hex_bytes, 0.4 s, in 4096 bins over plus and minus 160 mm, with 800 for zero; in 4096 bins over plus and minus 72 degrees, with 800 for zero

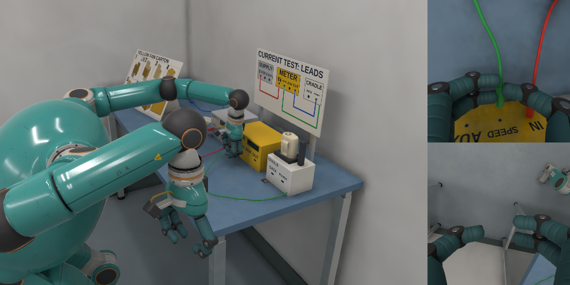R -45 466 523, 0 100 0, -71 0 71, 33, tips 0 -26 130, 12 24 131, -12 24 131. L 62 631 1211, -11 98 18, -43 -21 88, 2, tips 0 12 129, 12 -6 130, -12 -8 130. Base. Camera 668, 0 43 90, 100 -1 0

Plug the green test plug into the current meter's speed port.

800800800800800800BCE8008008008008008008008008007E97FC80A800800800FFF800800800800800800800800800800800800
